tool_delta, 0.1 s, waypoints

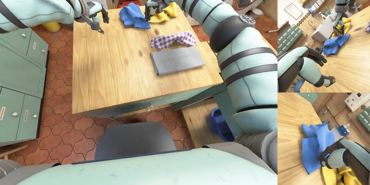R 66 359 583, -8 99 8, -67 -11 73, 0, tips 12 41 103, 19 45 105, 3 39 104. L -143 284 410, 8 97 25, -29 26 -92, 40, tips 12 -13 104, 17 -65 105, 3 -65 105. Base. Head -6 54. Camera 1218, 3 94 34, 100 -3 0

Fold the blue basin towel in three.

R501503499502499506500t501495501i499499499m500505501 L499501499500500500501t500500500i500500500m500500500 B500500499 E500499
